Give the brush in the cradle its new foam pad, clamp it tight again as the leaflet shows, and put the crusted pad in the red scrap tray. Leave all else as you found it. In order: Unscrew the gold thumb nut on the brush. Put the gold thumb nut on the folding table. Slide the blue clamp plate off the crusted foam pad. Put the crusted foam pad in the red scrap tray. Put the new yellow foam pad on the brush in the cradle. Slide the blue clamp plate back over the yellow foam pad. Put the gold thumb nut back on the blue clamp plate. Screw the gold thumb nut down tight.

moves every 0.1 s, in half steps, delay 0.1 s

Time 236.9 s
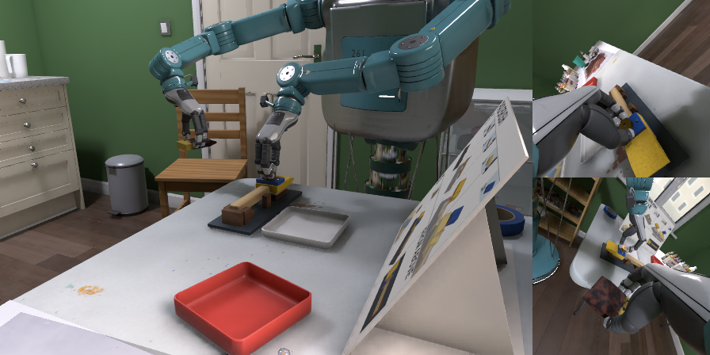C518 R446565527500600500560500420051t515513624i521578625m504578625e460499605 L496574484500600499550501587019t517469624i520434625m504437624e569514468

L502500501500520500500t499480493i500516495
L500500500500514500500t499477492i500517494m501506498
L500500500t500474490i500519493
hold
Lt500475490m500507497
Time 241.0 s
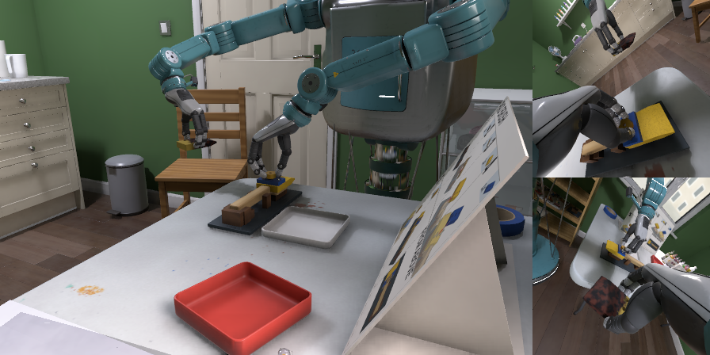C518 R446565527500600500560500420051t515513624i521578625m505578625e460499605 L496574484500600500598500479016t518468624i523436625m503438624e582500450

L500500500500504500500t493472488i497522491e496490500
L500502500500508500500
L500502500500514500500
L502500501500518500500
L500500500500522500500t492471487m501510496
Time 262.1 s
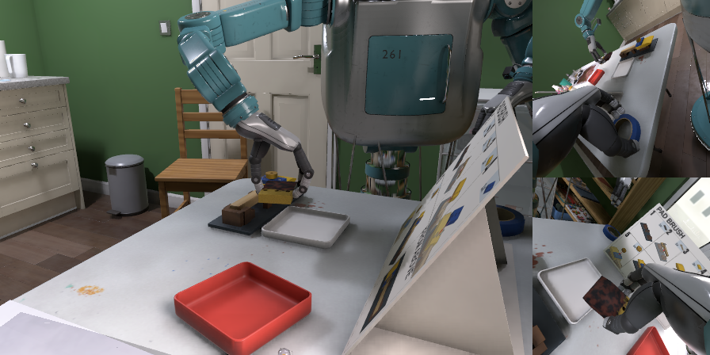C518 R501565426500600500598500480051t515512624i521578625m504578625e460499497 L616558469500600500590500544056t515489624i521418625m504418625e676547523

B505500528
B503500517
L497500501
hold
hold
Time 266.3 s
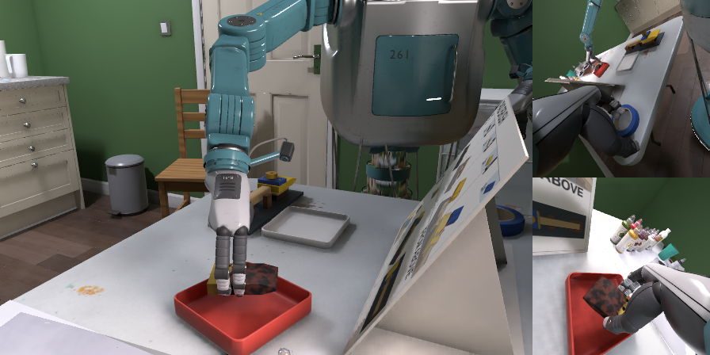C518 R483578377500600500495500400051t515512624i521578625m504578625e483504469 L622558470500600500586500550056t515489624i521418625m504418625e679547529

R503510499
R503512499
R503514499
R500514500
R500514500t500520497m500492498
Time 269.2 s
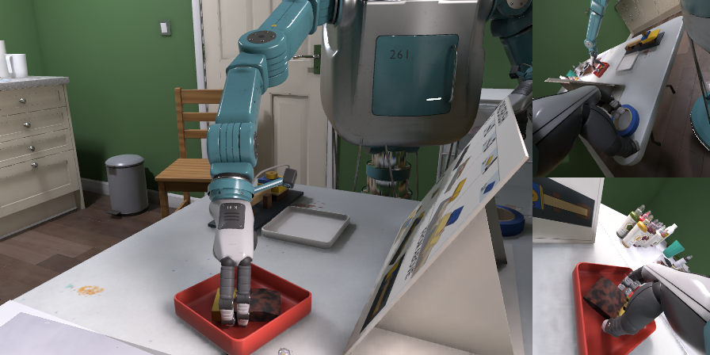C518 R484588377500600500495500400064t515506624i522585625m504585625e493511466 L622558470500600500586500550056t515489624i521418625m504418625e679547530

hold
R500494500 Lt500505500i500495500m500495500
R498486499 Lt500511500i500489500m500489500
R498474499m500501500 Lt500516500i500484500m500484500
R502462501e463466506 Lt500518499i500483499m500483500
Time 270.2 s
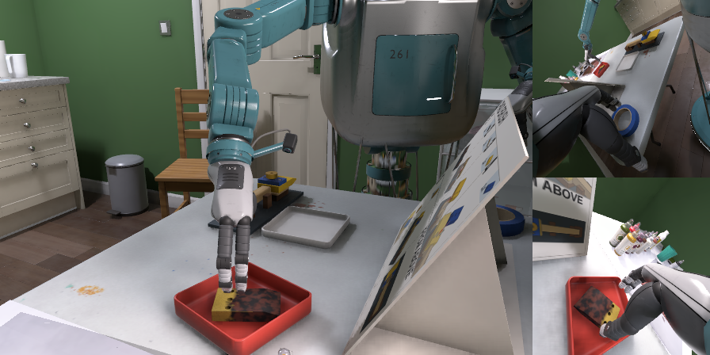C518 R484573378500600499495499400077t515501624i522593625m504592625e481501469 L622559470500600500586500550096t515512623i521395624m504394625e679547530

R508450538500498500500t500496500i500503500m500504500
R508458538500496500500t500496500i500504500m500504500
R506464539503496499500
R505466541503496499500t500497500i499503500m500503500
R507468542501494498500
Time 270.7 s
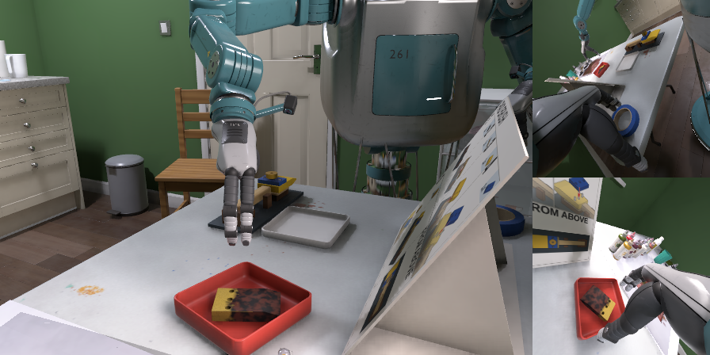C518 R486562387500600499497499400087t515496624i522598625m504597625e468492478 L622558470500600500586500550096t515512623i521395624m504394625e679547530

R508468544500494500500t500497500i500502500m500503500
R506470548500496500500
R507472552502496501500t500498500i500502500m500503500
R508474555503494499500
R507476557501494498500t500498500i500502500m500503501
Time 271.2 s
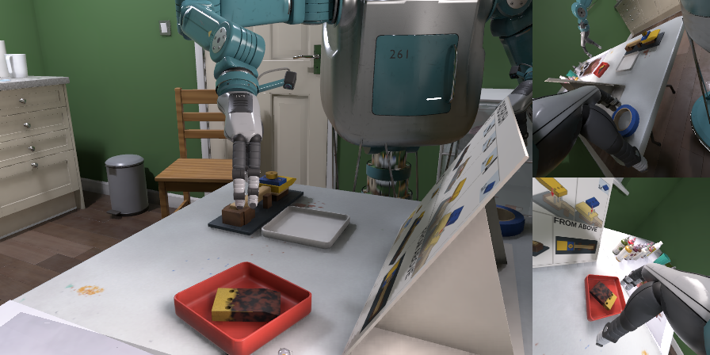C518 R487553400500600499502500400095t515492624i521602625m504601625e459488489 L622558470500600500586500550096t515512623i521395624m504394625e679547530

R505480561m500502500
R505482562500496500500t501498499i500502499m500502500
R504484564502494501500
R503488562t500498500i500502499m500502500
R502494559501496498500
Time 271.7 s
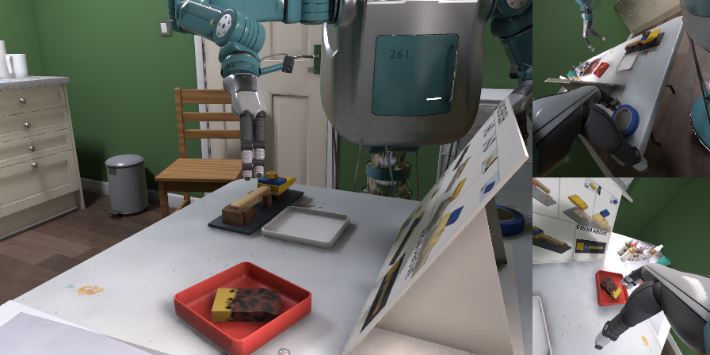C518 R489548417500600499507499400096t516489623i521604624m504604625e453485502 L622558470500600500586500550096t515512623i521395624m504394625e679547530

R503498551501496498500i500502500m500502500
R504500538
R504500523
R503500510
hold
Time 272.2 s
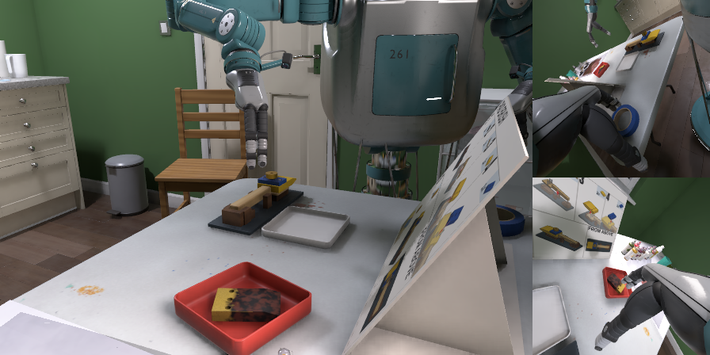C518 R489548427500600499508499400096t515488623i521606624m504606625e450483512 L622558470500600500586500550096t515512623i521395624m504394625e679547530

hold
hold
hold
hold
hold
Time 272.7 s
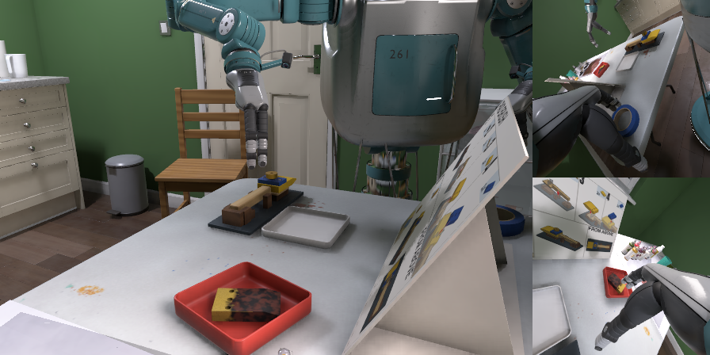C518 R489548427500600500508500400096t515488623i521606624m504606625e450483512 L622558470500600500586500550096t515512623i521395624m504394625e679547530

hold
hold
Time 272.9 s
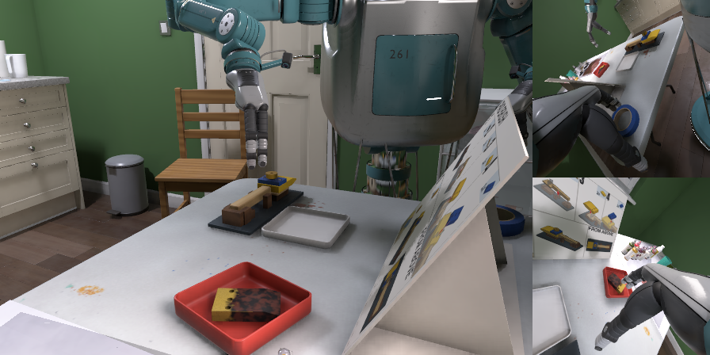C518 R489548427500600500508500400096t515488623i521606624m504606625e450483512 L622558470500600500586500550096t515512623i521395624m504394625e679547530

hold
hold
hold
hold
hold
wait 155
done
